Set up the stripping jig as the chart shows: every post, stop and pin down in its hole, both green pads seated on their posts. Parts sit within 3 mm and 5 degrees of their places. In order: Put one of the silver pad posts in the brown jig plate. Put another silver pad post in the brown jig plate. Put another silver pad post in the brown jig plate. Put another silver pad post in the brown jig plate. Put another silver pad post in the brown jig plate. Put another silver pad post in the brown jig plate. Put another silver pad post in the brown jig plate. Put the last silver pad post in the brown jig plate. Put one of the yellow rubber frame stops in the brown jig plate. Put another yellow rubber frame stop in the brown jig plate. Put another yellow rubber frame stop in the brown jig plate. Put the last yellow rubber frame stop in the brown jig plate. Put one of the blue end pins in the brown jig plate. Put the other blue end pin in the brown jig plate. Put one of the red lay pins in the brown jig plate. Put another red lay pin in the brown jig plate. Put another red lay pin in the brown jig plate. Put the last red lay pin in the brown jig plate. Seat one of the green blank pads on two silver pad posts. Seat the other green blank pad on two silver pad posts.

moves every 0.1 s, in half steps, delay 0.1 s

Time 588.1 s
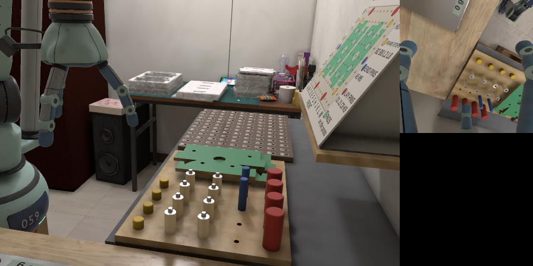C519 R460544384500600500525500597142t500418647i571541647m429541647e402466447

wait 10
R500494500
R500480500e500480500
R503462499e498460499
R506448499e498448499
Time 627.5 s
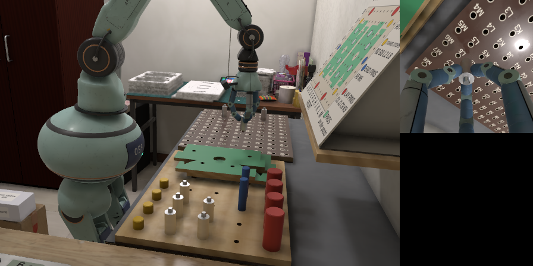C519 R543582529500600499486501599015t500485645i514507645m487508645e481458530

R529500601
R528502603
R529500601
R528502598
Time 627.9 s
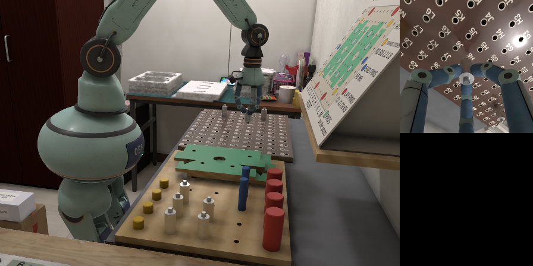C519 R550582552500600499486501599015t500485645i514507645m487508645e486462539

R524508593
R522514587
R520518574
R515522556
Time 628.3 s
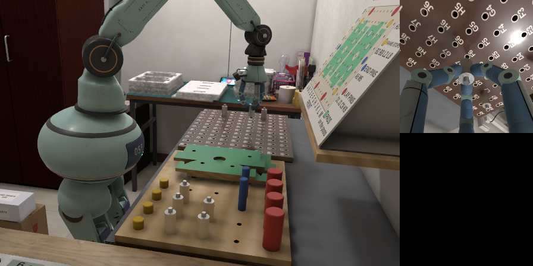C519 R555583573500600499486501599015t500485645i514507645m487508645e491468549

R510528536
R505528518
R503522507
R502514501
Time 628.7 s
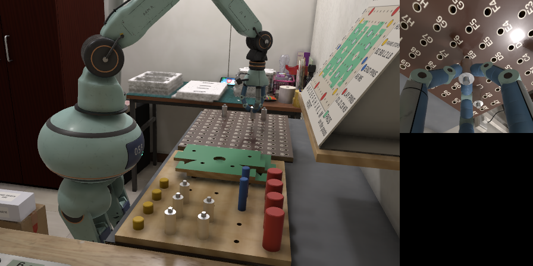C519 R558589582500600500486500599015t500485645i514507645m487508645e495473554

R500506500
hold
hold
R500504500
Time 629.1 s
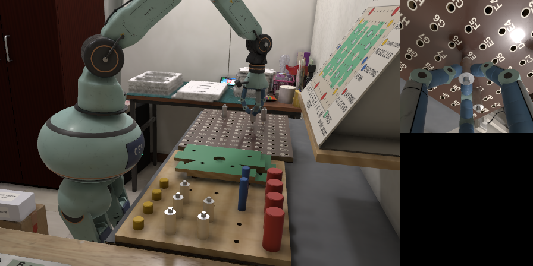C519 R558591582500600500486500599015t500485645i514507645m487508645e496474555

R500506500
R500508500
R500508500i467483473m532480473
R500510500
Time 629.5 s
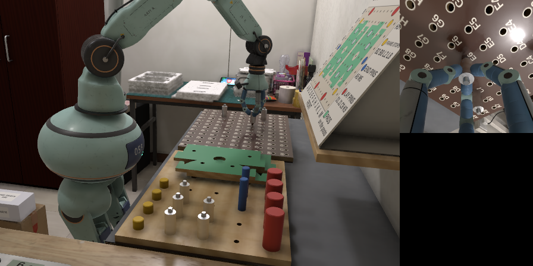C519 R558592582500600500486500599015t500485645i514507645m487508645e496474555

R500510500
R500512500
R500510500
R500506500
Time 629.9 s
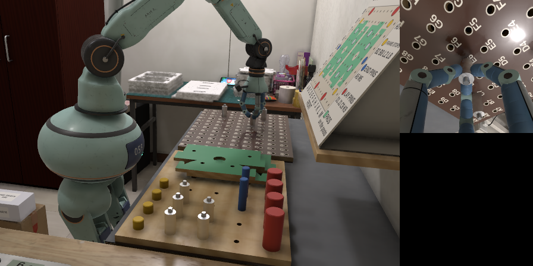C519 R558595582500600500486500599015t500485645i513508645m486508645e497476555

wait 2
Rt500514493i482490489m518489489
Rt500501500i499500500m501500500
Rt500498500i502501500m498501500
Rt500496500i503502500m497502500
Rt500493500i506504500m494503500
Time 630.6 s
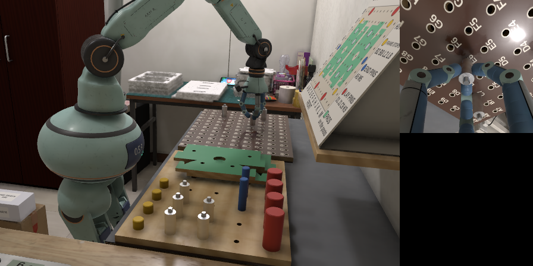C519 R558595582501600500486500599020t500482646i515509646m484509646e497476555

Rt500491500i507504500m493504500
R500500500t500494501i505503501m495503501
Rt500498501
hold
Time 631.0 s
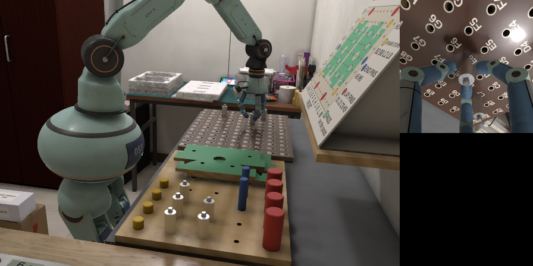C519 R558595582500600500486500599035t500474647i522513646m478513647e498476556

hold
R500492500
R500476500
R496462488
R486454467
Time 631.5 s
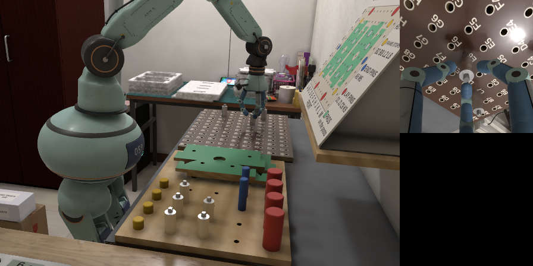C519 R558592582501600500486500599035t500475647i522513647m478513647e497475555

R477456441
R470468420
R465482405
R464492399
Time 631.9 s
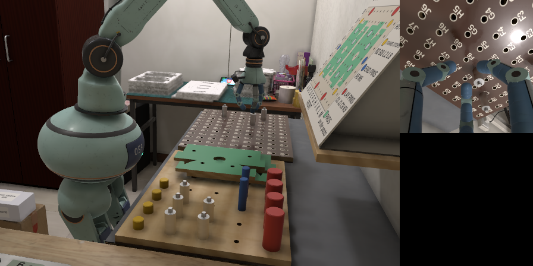C519 R553584568501600500486500599035t500475647i522513647m478513647e490466548

R463496396
R463496401
R462498402
R462502405
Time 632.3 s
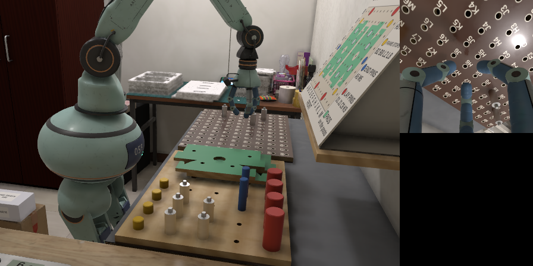C519 R544583545501600501486499599035t500475647i522513647m478513647e483460537

R463504403
R463502401
R462500395
R461498397
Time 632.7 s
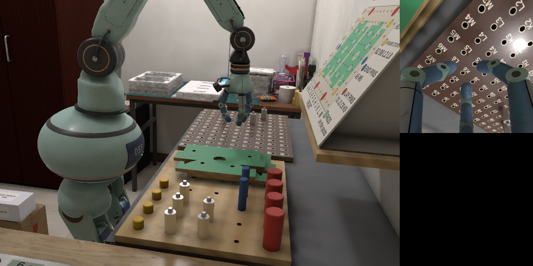C519 R536583523501600501486499599035t500475647i522513647m478513647e478456528

R464496399
R464498399
R462502398
R464502399
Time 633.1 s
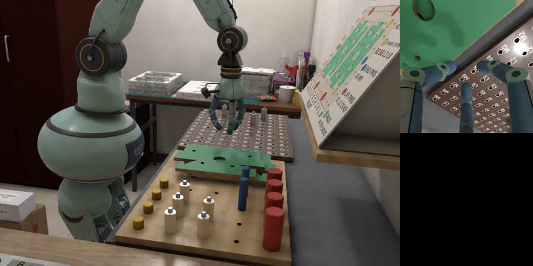C519 R527583501501600501486499599035t500475647i522513647m478513647e473454519

R465500397
R465498397
R463500396
R464502399
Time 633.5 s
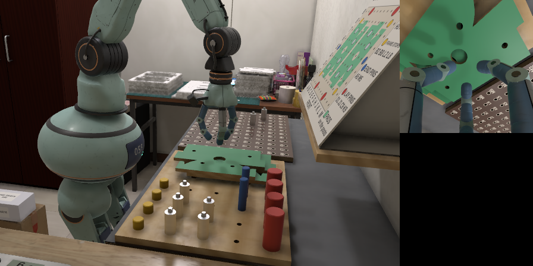C519 R519583479501600501486499599035t500475647i522513647m478513647e471455510

R464500399
R463500401
R461502400
R463502401
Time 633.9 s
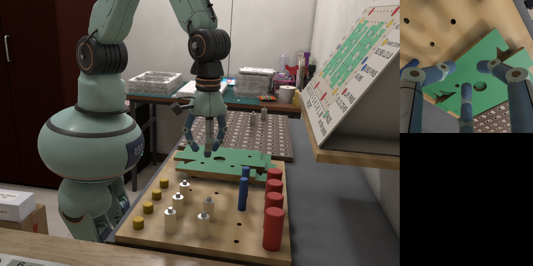C519 R511583457501600501486499599035t500475647i522513647m478513647e469457501

R467504406
R470506415
R473508429
R479508445
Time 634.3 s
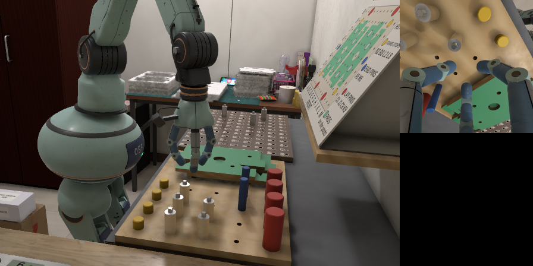C519 R503584437501600501486499599035t500475647i522513647m478513647e467461490

R485510461
R491512477
R497512491
hold
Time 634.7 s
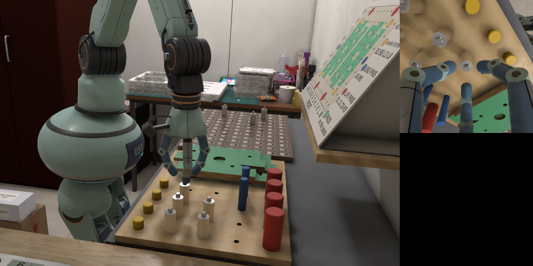C519 R500586430500600500486500599035t500475647i522513647m478513647e467464484

hold
hold
R499510502
R501522503
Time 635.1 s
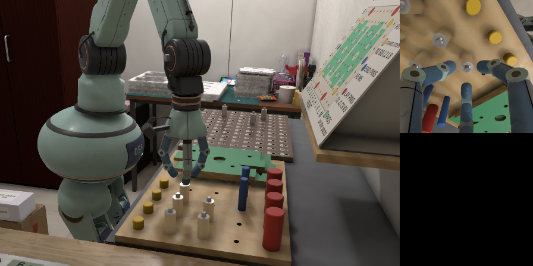C519 R500587430500600500486500599035t500475647i522513647m478513647e467465484

R501530503
R501532503
R501524503
R501516503
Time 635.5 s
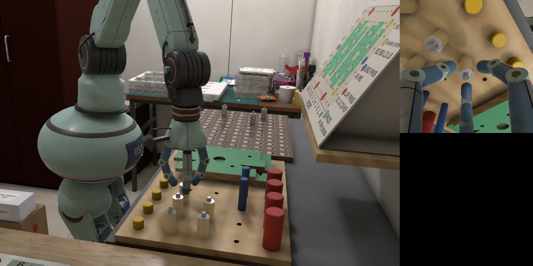C519 R500593430500600500486500599035t500475647i522513647m478513647e469467481

hold
R500504500
hold
hold
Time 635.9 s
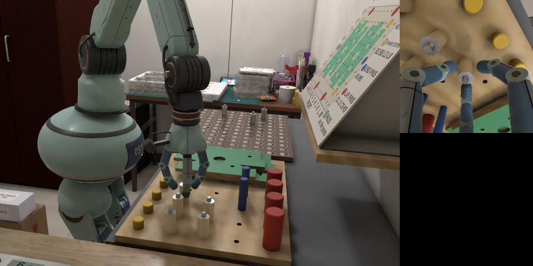C519 R500595430500600500486500599035t500475647i522513647m478513647e469468481

Rt500505500i496498500m504497500
R500498500
Rt500505500i496497500m505497500
Rt500505500i496497500m505497500
Rt500505500i496497500m505497500
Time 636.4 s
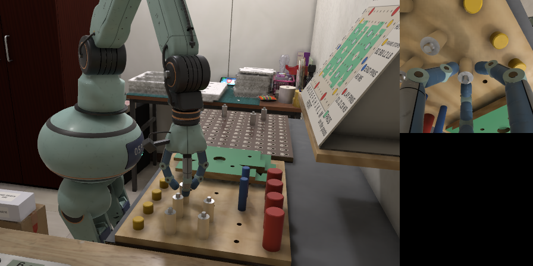C519 R500595430500600500486500599026t500479647i519511647m481511647e469468481

Rt500505500i496498500m505497500
Rt500501500i495498500m505497500
Rt500506497i492496496m508495496
Rt500518490i478488486m522488485
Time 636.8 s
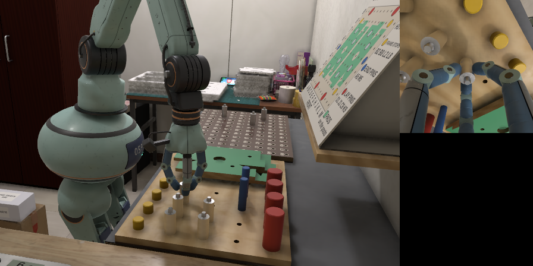C519 R500594430500600500486500599019t500483647i516509647m485508648e469468481

Rt500528482i468481473m533482472
Rt500529481i466480471m534481470
hold
hold
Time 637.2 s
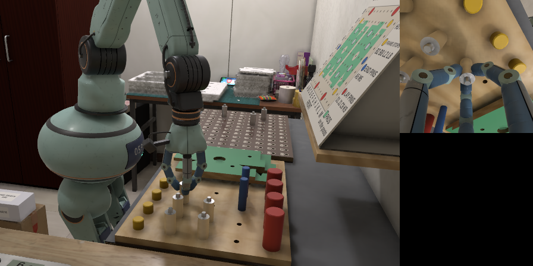C519 R500595430500600500486500599015t500485646i514508646m487507646e469468481

R500496500
R500492500
R498486499
R500482500
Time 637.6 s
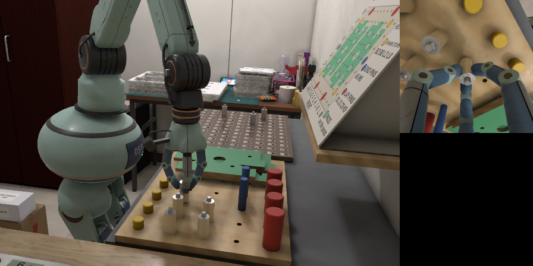C519 R500593430500600500486500599015t500485646i514508646m487507646e469468481

R503472507
R505462518
R508460542
R514466565
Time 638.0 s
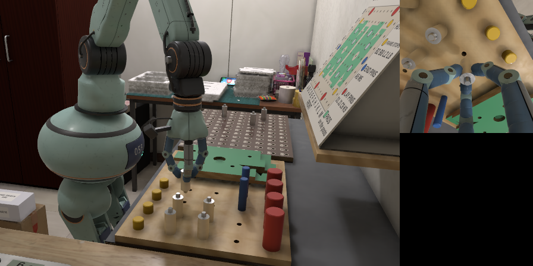C519 R501587433501600500486500599015t500485646i514508646m487507646e467464485

R523474588
R528482598
R526488602
R524494605
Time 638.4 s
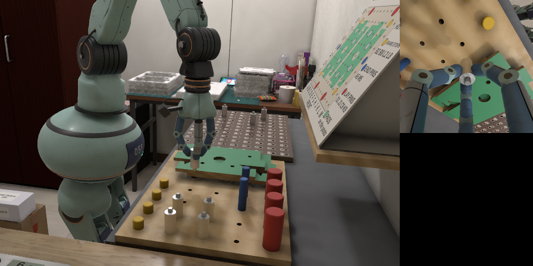C519 R506582453500600499486501599015t500485646i514508646m487507646e466457497

R524498605
R525502606
R525502606
R524500608
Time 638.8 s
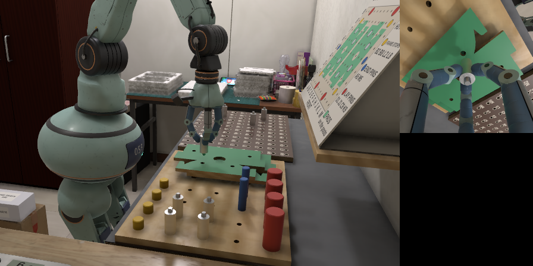C519 R512581476500600499486501599015t500485646i514508646m487507646e466453509

R522500604
R523500602
R524500600
R525502599
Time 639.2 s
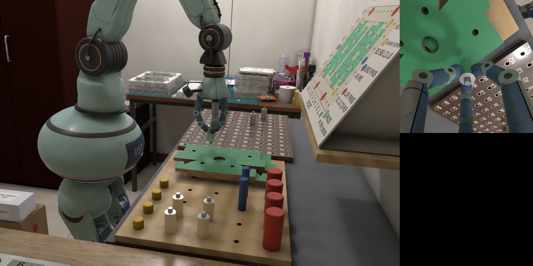C519 R517581499500600499486501599015t500485646i514508646m487507646e466451518

R528502603t500527483i467479471m534482472
R527500604
R527502607
R528504605
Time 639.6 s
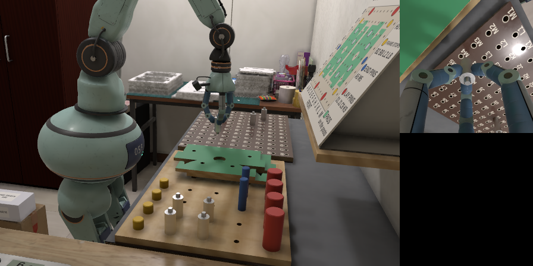C519 R522581521500600499486501599015t500485646i515508646m487507646e467451526

R527502607
R526500609
R525498606
R526498609
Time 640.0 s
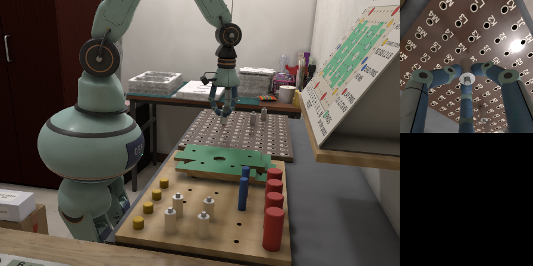C519 R528582544500600499486501599015t500485646i515508646m487507646e472453534

R527500607
R527504604
R527508597
R525512589
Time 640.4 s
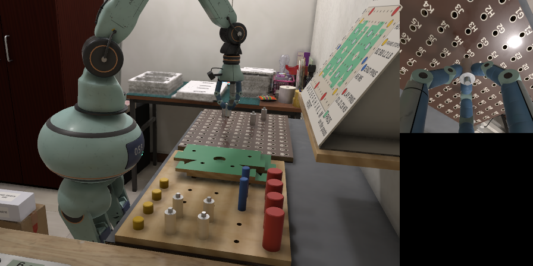C519 R534582567500600499486501599015t500485646i515508646m487507646e477456544

R522518575
R518524563
R513528542
R507528526
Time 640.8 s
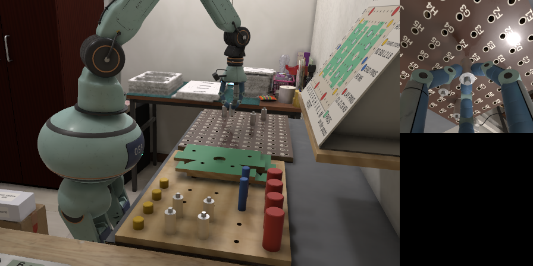C519 R538586583500600499486501599015t500485646i515508646m487507646e483462553

R503524514
R499518504
R500508500
hold
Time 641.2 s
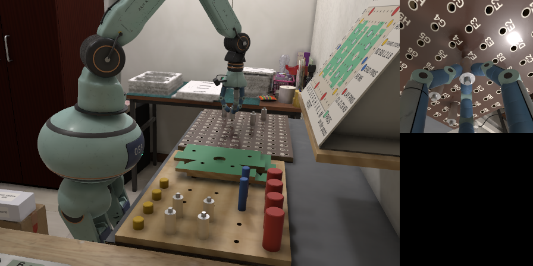C519 R539591586500600500486500599015t500485646i515508646m487507646e486465556

hold
R500504500503502502500
R503506499506502502500
R503508499506500502500
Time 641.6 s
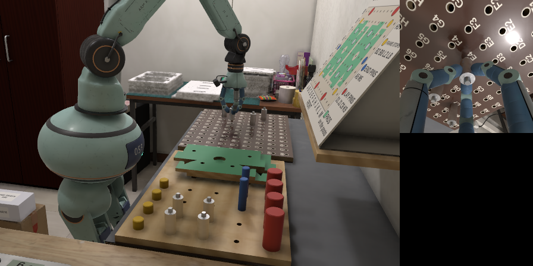C519 R539592586500600502487498599015t500485646i515508646m487507646e486466556

R500508500
R500510500
R502512501
R502512501
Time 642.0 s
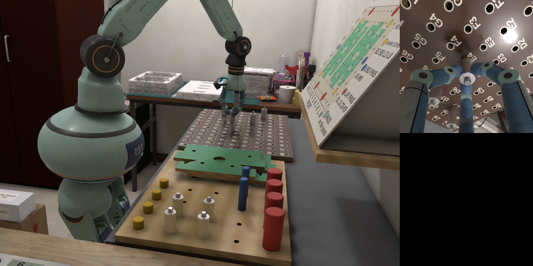C519 R539594586499600503487496599015t500485646i515508646m487507646e488467555

R502510501
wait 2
R500504500t500514493i481488488m518489488
Rt500501500i499500500m501500500
Rt500498500i502501500m498501500
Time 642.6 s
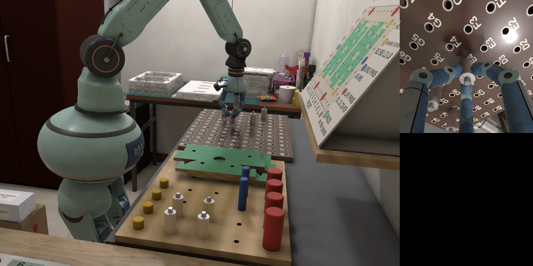C519 R539595586499600504487496599015t500485646i515508646m487507646e489468556

Rt500496500i503502500m497502500
Rt500491500i506504500m492505500
Rt500490500i507504500m491505500
Rt500494500i504503500m494503500
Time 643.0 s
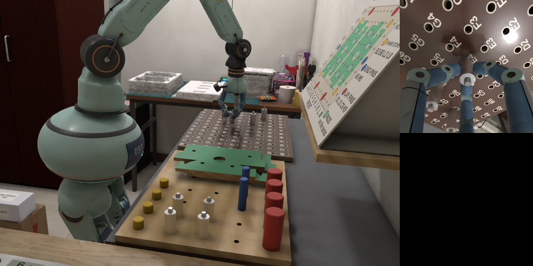C519 R539596586499600503487496599024t500480646i519510646m484510646e489468556

hold
hold
hold
R500492500
R500476500
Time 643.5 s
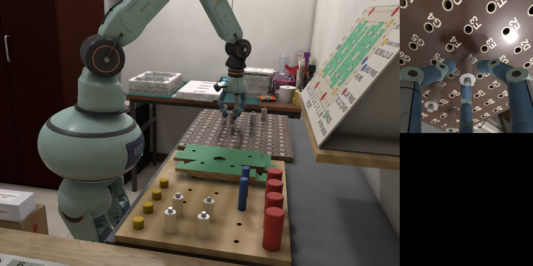C519 R539596586499600503487496599036t500474646i523513647m478513646e489468556

R497460486
R495452461
R492458432
R488470410499500502500
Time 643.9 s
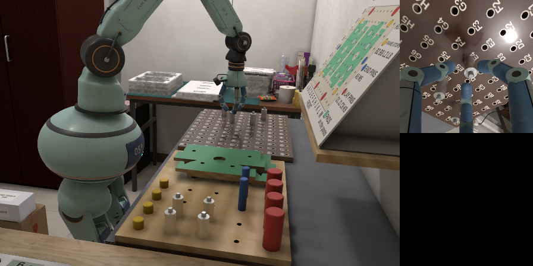C519 R539588582499600504487496599036t500474646i523513647m478513646e485463552

R485482401
R482490397
R483496395
R488500396
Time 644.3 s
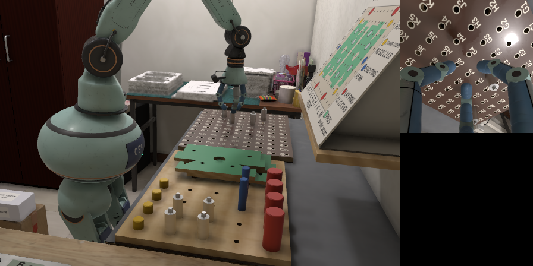C519 R535583561499600504487496599036t500474646i523513647m478513646e479457541

R491500395
R491500395496500499500
R487500393
R483502395
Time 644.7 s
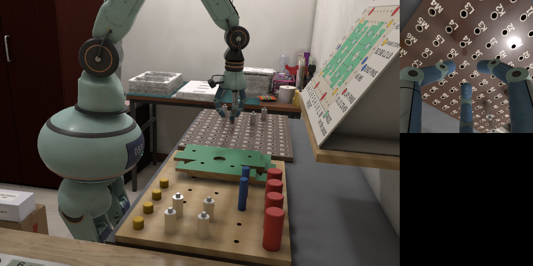C519 R532583538499600503487497599036t500474646i523513647m478513646e476455532

R482504394
R483502392
R483500392
R484500391
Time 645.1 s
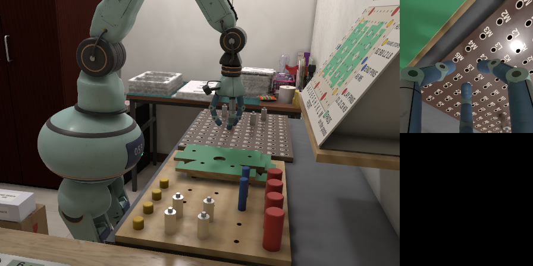C519 R528583514499600503487497599036t500474646i523513647m478513646e474454523

R486502392496500499500
R486502395
R487502397
R486500395
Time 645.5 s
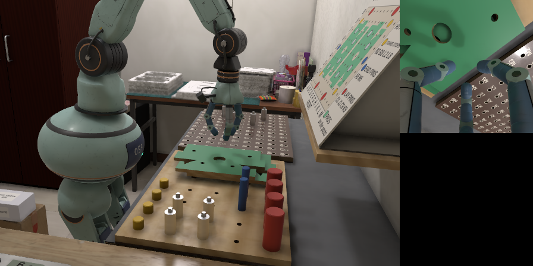C519 R525584491500600502487498599036t500474646i523513647m478513646e473455514

R486500395
R487500393
R487498393
R487498393
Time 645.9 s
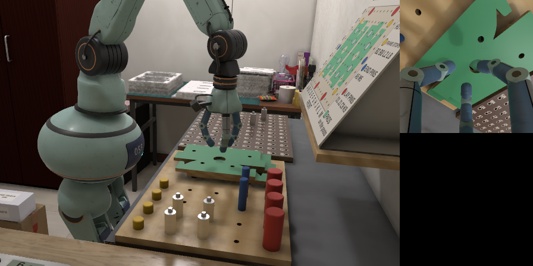C519 R522583468500600502487498599036t500474646i523513647m478513646e474458503

R486500395496500499500
R485500396
R485500396
R485500393
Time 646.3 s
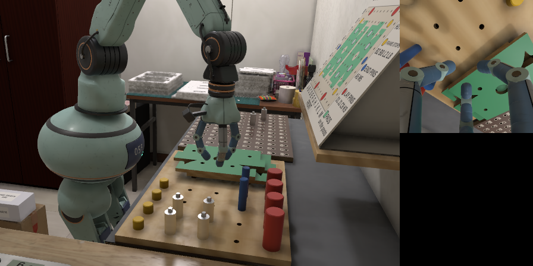C519 R518583444500600501487499599036t500474646i523513647m478513646e474463492

R485502401
R487504412
R488506425
R491508438
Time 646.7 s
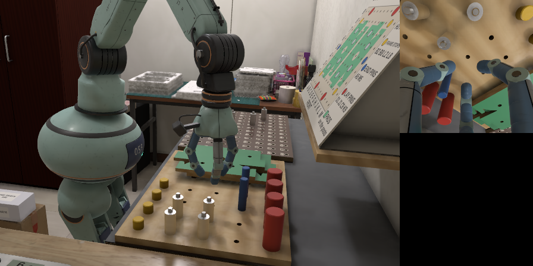C519 R515583423500600501487499599036t500474646i523513646m478513646e474471480

R495512461
R497514476
R499510487
hold
